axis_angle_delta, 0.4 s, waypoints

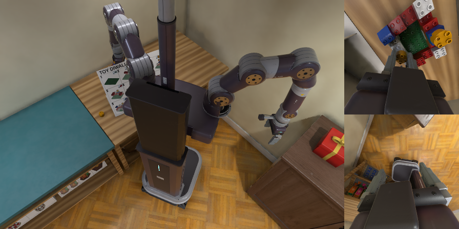R 146 -489 131, 0 0 -100, -94 -34 0, 94. L 321 498 73, 0 0 -100, 95 32 0, 31. Base. Camera -558 -217 1148, 51 20 -83, 38 -93 0

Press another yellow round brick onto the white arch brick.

left position: 0.0 0.1 -0.4; rotation: -0.56 -0.52 0.65 0.2; gripper: 2.1
base: 0.0 0.0 0.0
